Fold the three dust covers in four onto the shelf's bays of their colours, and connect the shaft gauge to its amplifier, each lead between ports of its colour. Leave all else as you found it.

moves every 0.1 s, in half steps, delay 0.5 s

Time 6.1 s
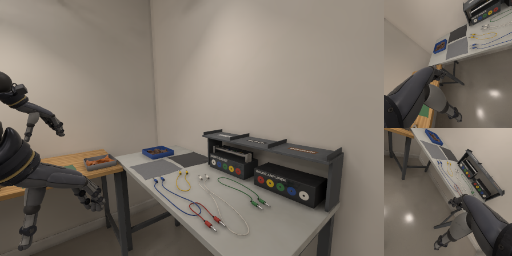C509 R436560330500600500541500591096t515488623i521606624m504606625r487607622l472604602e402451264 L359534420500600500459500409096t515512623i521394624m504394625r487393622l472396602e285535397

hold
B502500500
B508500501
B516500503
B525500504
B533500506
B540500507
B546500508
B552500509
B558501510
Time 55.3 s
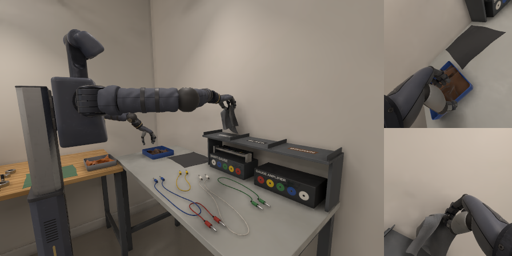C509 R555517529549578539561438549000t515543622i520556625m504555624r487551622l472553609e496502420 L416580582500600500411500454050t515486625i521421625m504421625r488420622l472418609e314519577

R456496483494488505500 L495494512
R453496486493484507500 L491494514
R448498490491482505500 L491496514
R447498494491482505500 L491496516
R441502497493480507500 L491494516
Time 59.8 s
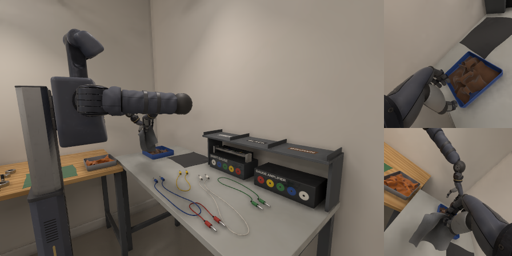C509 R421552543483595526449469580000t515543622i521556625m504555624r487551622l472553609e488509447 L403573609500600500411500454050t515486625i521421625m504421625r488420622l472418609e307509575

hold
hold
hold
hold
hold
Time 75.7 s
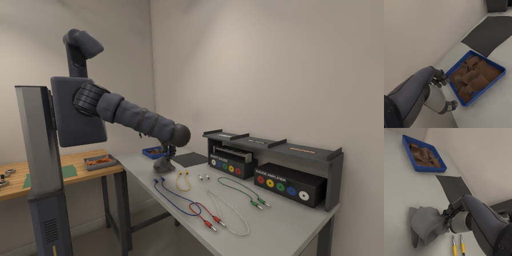C509 R458591522500600500531500595000t513546621i524551626m503554625r487547622l472549609e487538426 L402573611500600500411500454050t515486625i521421625m504421625r488420622l472418609e307509575

Rt507520490m502488494
hold
hold
hold
L515502484500508500500t500495500i500504500m500504500r500504500l500505500
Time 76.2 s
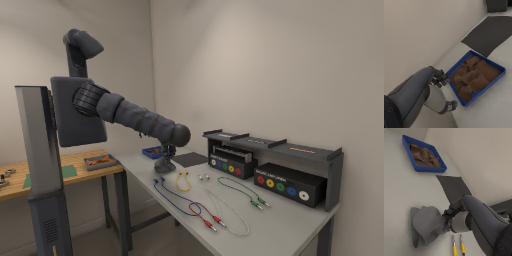C509 R458591522500600500531500595000t511547621i522552626m503556627r487547622l472549609e487538426 L402573611500600500411500454050t515486625i521421625m504421625r488420622l472418609e307509575

L529502469500518500500i500505500m500505500r500505500
L541502461500524500500t500497500i500501500m500499500
L544504459500524500500t501492499i500503500m500501500
L545508452500526500500t500500499i500500501m500500501
L546512446500530500500t500494499i500504500m500503500e531522510
L547512442500530500500t500503501i500501500e533522510
L546514440500530500500
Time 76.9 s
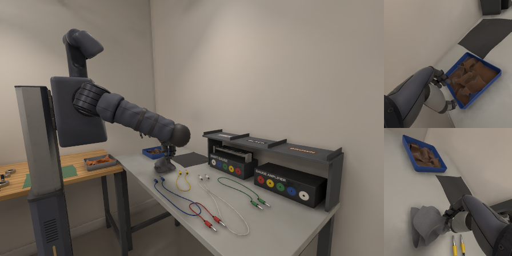C509 R458591522500600500531500595000t510547621i521552626m503555627r487547622l472549609e487538426 L405574608500600500408500460043t515482625i521424625m504424625r488423622l472422609e308510575

L545518439500530500500i500499500
L545522439500530500500t500501500i500499500
L545522439500530500500
L546524440500528500500
L547526442500526500500
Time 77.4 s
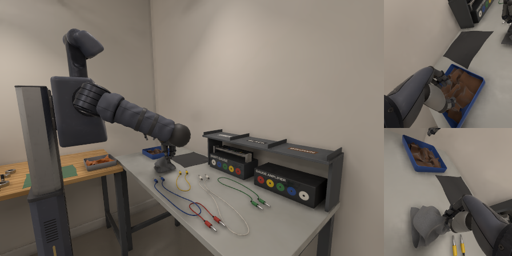C509 R458591522500600500531500595000t510547621i521552626m503555627r487547622l472549609e487538426 L419576593500600500401500487037t515479624i521427625m504425625r488425622l472423609e318518578

L544528445500526500500
L539526447499526499500
L534524451499524499500
L529524458500520500500
L526524466500518500500
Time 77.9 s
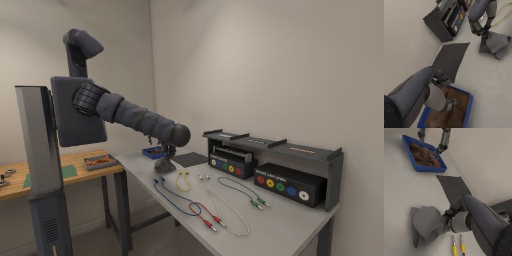C509 R458591522500600500531500595000t510547621i521552626m503555627r487547622l472549609e487538426 L431582577499600500401499514040t515480625i521426626m504425625r488425622l472423609e330527579

L515514481
L505504493500504500500
hold
hold
hold
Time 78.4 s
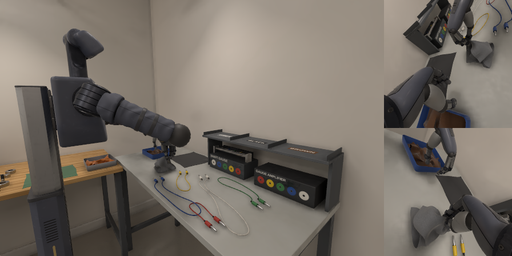C509 R458591522500600500531500595000t510547621i521552626m503555627r487547622l472549609e487538426 L441589564499600500406499535040t515481625i521426626m504425625r488425622l472423609e341535578

hold
R497486500500504500500 L495494510499502496500
R491470502500508500500 L488488519496504493500e478484506
R486460505500510500500e503484519 L482484524495504491500
R483456505500510500500 L482482524496504490500
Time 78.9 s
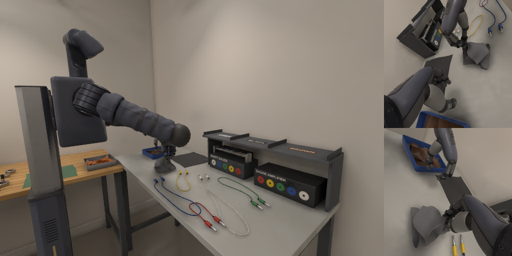C509 R458591522500600500530500595000t510547621i521552626m503555627r487547622l472549609e487538426 L442591562499600500408500539040t515481625i521426626m504425625r488425622l472423609e342535578

R484452506500510500500 L482480524496506490500
R487452503500512500500 L481480527495506488500
R490448504500514500500 L482484524494506490500
R488444505500512500500 L482486522494506490500
R489442502504510496500 L482484522492506488500
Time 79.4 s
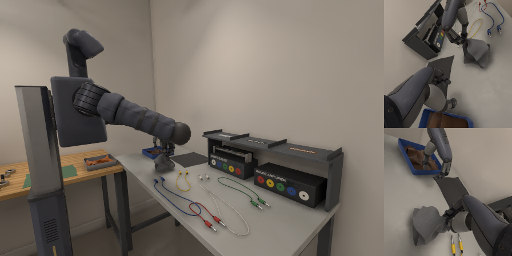C509 R456583523500600500537500593000t511547621i521552626m503555627r487547622l472549609e487535429 L439587567506600497409506541040t515481625i521426626m504425625r488425622l472423609e337532579

R490444501510510494500e503478516 L482482522494506487500
R489444499513510491500e503478516 L482484519494504490500
R490444501515510490500 L482484516494504490500
R492444500515508490500 L484488515492504488500
R492444500515508490500 L484488515494504490500
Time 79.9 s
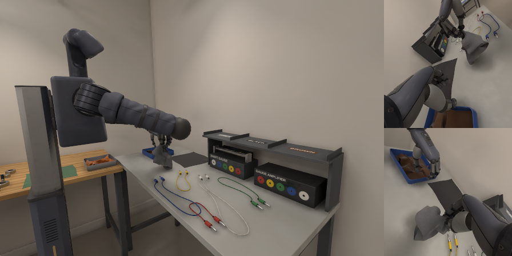C509 R453569524501600502547498588000t511546621i521552626m503555627r487547622l472549609e487531435 L435583573516598491413518546040t515481625i521426626m504425625r488425622l472423609e330530578

R492446500513508491500 L484490512494504490500
R494446500512508492500 L485490508494504490500
R496450498512508492500e502476517 L487492506494504490500
R496454498512508492500 L488492505495504491500
R497458500512506492500 L488492505496504493500
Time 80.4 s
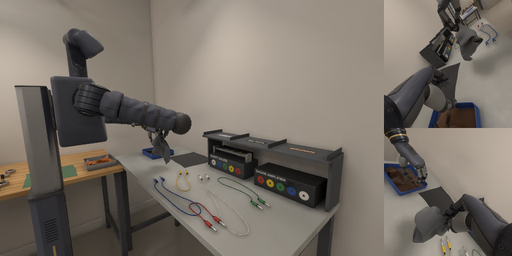C509 R451554524511598515553482583000t511546622i521552626m503555627r487547622l472549609e488526439 L430579577526595484417530548040t515481625i521426626m504425625r488425622l472423609e325529577

R497464500510506494500 L490494504496502493500
R497478500
hold
hold
hold
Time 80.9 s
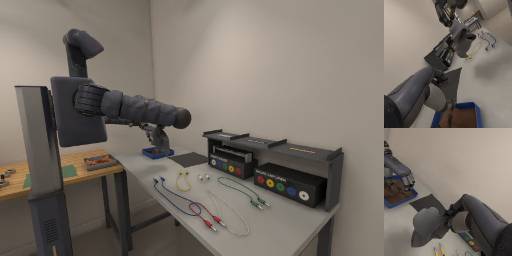C509 R450541525519595525557469576000t511546622i521552626m503555627r487547622l472549609e487521443 L427576579533592479422540549040t515481625i521426626m504425625r488425622l472423609e321530576

L500500500
hold
hold
hold
hold
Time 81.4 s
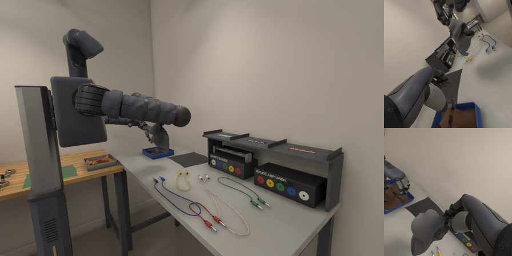C509 R449538525521594527558466574000t511546622i521552626m503555627r487547622l472549609e487520445 L427576579535591477423542549040t515481625i521426626m504425625r488425622l472423609e321530576

hold
hold
hold
hold
hold
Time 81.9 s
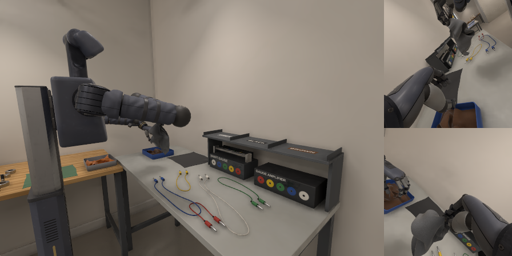C509 R449538525521594527557466574000t511546622i521552626m503555627r487547622l472549609e487520445 L426576579535591477423542549040t515481625i521426626m504425625r488425622l472423609e321530576

hold
hold
hold
hold
hold
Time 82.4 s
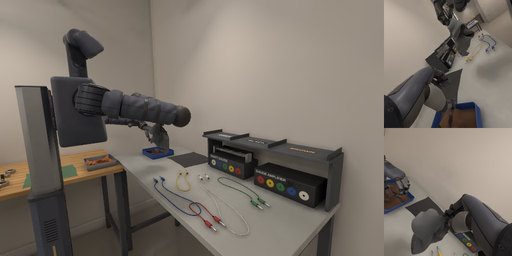C509 R449538525521594527558466574000t511546622i521552626m503555627r487547622l472549609e487520445 L426576579535591477423542549040t515481625i521426626m504425625r488425622l472423609e321530576

hold
hold
hold
R491506514 L497498505500502500500
R481514527499502501500 L495498512501504501500
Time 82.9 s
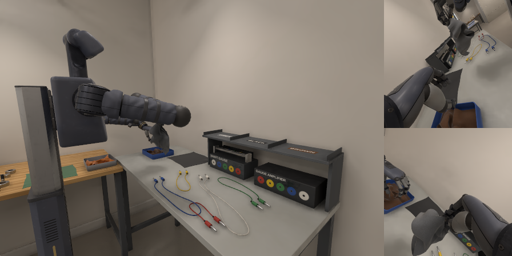C509 R449538525521594527558466574000t511546622i521552626m503555627r487547622l472549609e487520445 L426576579535591477423542549040t515481625i521426626m504425625r488425622l472423609e321530576

R477520537497504503500 L495500518503504503500
R476520540497504503500 L496500520503504503500
R477522537497504503500e476502540 L496500517503504503500
R478524533497504503500 L496498514501504504500
R483526532499504501500 L495500510501504504500
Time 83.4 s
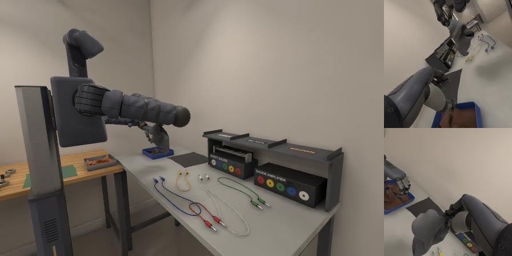C509 R448539527521594526558467574000t511546622i521552626m503555627r487547622l472549609e485521448 L426575580535591477424541550040t515481625i521426626m504425625r488425622l472423609e321530576

R484528530497504503500 L497500511503504503500
R484530525497504503500 L498500510504504504500
R488532519497506503500 L498500507504504504500
R491534511497506503500 L500500503504504504500
R494536505500504503500 L500502500504504504500
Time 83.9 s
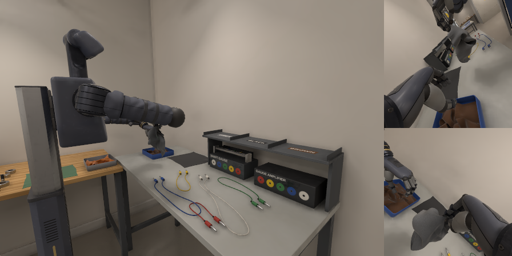C509 R442546537520595522562470573000t511546622i521552626m503555627r487547622l472549609e479523458 L425576585531593478424538553040t515481625i521426626m504425625r488425622l472423609e324530577

R496544498501504501500 L501504499504502507500
R496550496500504500500e493520495 L501508499507500507500
R495552494500504500500e493520495 L501510499507500507500
R496546493500504500500e495520494 L501510499507500507500
R499540487 L504508496504500507500
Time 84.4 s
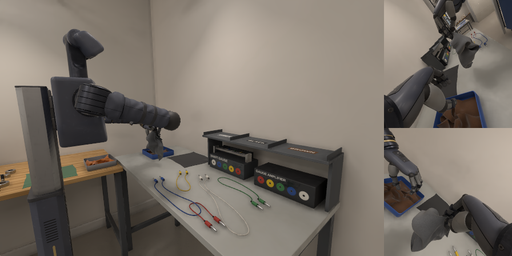C509 R439555542518597519566474571000t511546622i521552626m503555627r487547622l472549609e474528462 L424576587526594480425533558040t515481625i521426626m504425625r488425622l472423609e326530578

R505532479 L508504491504500504500
R512526465 L508504485504500504500
R517522456 L508506482504500504500
R519522449 L511506479504500504500
R520522445e527506452 L510504478504500504500
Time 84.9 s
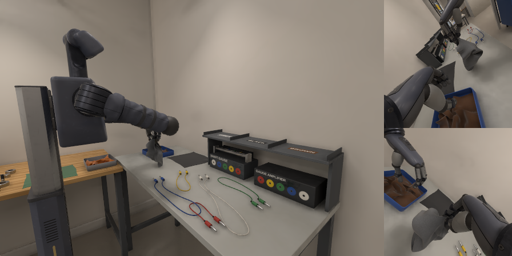C509 R438567540519597518568474569000t511546622i521552626m503555627r487547622l472549609e473534460 L424579586519597485423525559040t515481625i521426626m504425625r488425622l472423609e328530578

R519520449 L510504478504500504500
R517516453 L510504481504500504500
R514516455 L511504482504500504500e511496503
R515514460 L511506485504500504500e511496503
R515514463 L509506484504500504500
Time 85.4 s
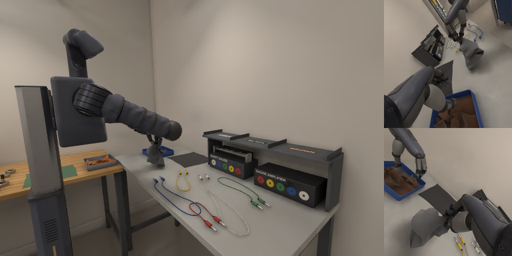C509 R441574530519597518568474569000t511546622i521552626m503555627r487547622l472549609e477537452 L427580582516598488422520560040t515481625i521426626m504425625r488425622l472423609e329530578

R513514464 L511506482502500506500
R513512464 L511504485504500504500
R512510465 L508504485504500504500
R512506468e513494470 L506504486
R512504471e511490474 L508504488503500503500
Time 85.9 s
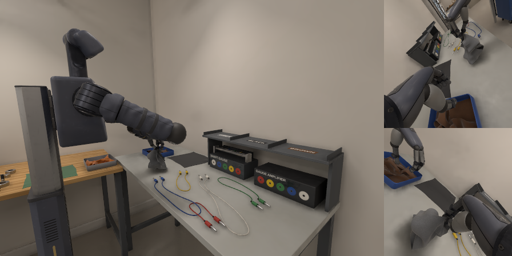C509 R446578517519597518568474569000t511546622i521552626m503555627r487547622l472549609e483539438 L429582577511599492422514561040t515481625i521426626m504425625r488425622l472423609e331530579

R507502481 L505502493
hold
L499500499
hold
hold
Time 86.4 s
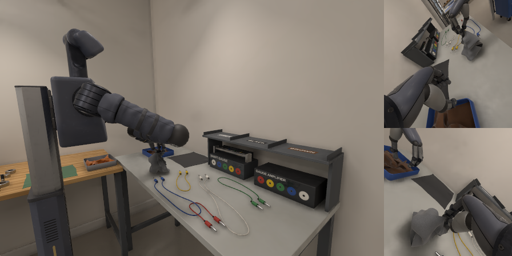C509 R449581508519597518568474569000t511546622i521552626m503555627r487547622l472549609e486538429 L431583574507600494421509561040t515481625i521426626m504425625r488425622l472423609e334531579

hold
R500484503497498503500 L494498508500496500500
R498468507496494504500 L486496515500492500500
R495462510496492504500 L482492519500490500500
R494464511494492505500 L482490522500490500500
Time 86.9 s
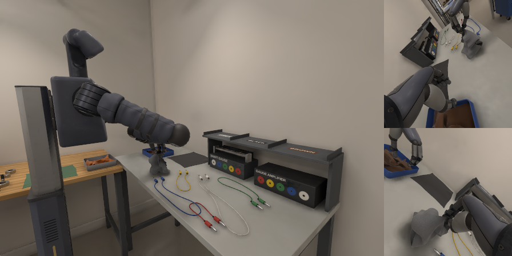C509 R450581507519597518568474569000t511546622i521552626m503555627r487547622l472549609e486538428 L432583573507600495421508561040t515481625i521426626m504425625r488425622l472423609e334531579

R495464512494492505500 L482490522500488500500
R495464512494492505500 L482492524500488500500
R495466512493492507500e508470515 L480490526500488500500
R495468515493490507500 L479486527500486500500
R495470518491486508500 L477484528500484500500
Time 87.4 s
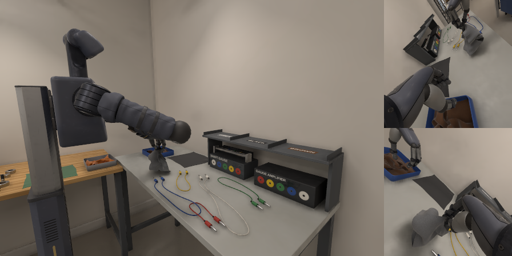C509 R449575508515598516565478572000t511546622i521552626m503555627r487547622l472549609e487535429 L429582576507600495418508556040t515481625i521426626m504425625r488425622l472423609e331529579

R493474519488482508500 L477486531500482500500
R492480524488480508500 L477486531500480500500
R490484528488482508500 L476486530500480500500
R488492529488482508500 L477490531500482500500
R487500530490482506500 L480496531500484500500
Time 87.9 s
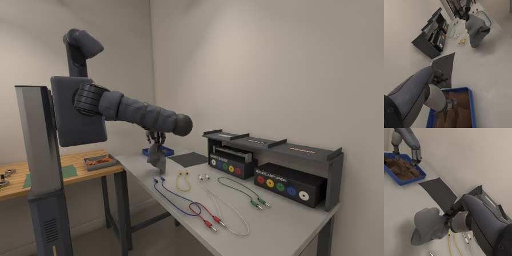C509 R447565512508599509559488580000t511546622i521552626m503555627r487547622l472549609e489527433 L423579584508600496411509544040t515481625i521426626m504425625r488425622l472423609e323524579

R487516530493484504500 L481500527500484500500
R487530530494486502500 L483500523500484500500
R484540530493486504500 L482500522500486500500
R483544532494486502500 L482500522501486501500
R484544533494488502500e484512527 L483500520501486501500
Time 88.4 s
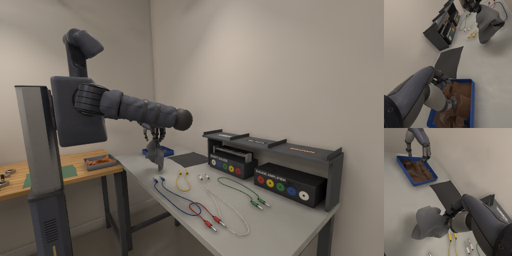C509 R444562519500600499544501590000t511546621i521552626m503555627r487547622l472549609e489523439 L417576593508600497405509528040t515481625i521426626m504425625r488425622l472423609e317519578

R484540536496490504500e483510529 L486500518501488501500
R485536535497492503500 L488500516500488503500
R484534530499492501500 L489498515500488506500
R484534530497494500500 L489498515500488506500
R484534533497494500500 L491498514500488506500
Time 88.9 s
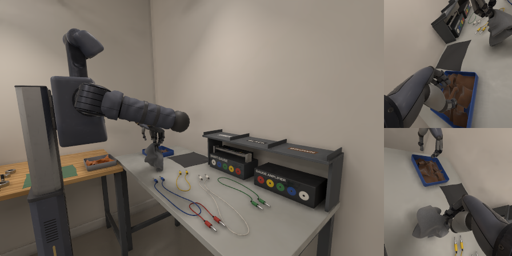C509 R440572528498600492532508594000t510547621i521552626m503555627r487547622l472549609e485526446 L412576599508600499401508515040t515481625i521426626m504425625r488425622l472423609e313516577

R485534532499494501500 L489500512501488507500
R484534530499496501500 L491500511502490506500
R484532527497496500500 L492498509501490504500
R483530526499496501500 L494498511500490503500
R484528525 L492498509500492503500
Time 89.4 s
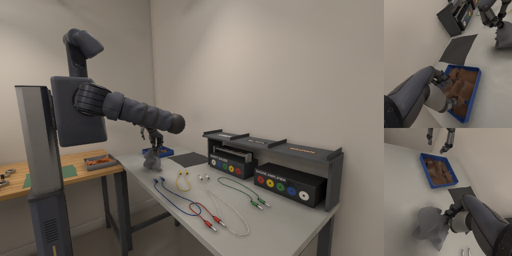C509 R436581536497599488526512596000t510547621i521552626m503556627r487547622l472549609e480529452 L409576603504600499400504505040t515481625i521426626m504425625r488425622l472423609e311515576

R486528526 L494500508500494503500
R484526525 L494500508500494500500
R483524523 L494500508500494500500
R485524522e477504523 L492500509500494500500
R485524522 L494500508500494500500
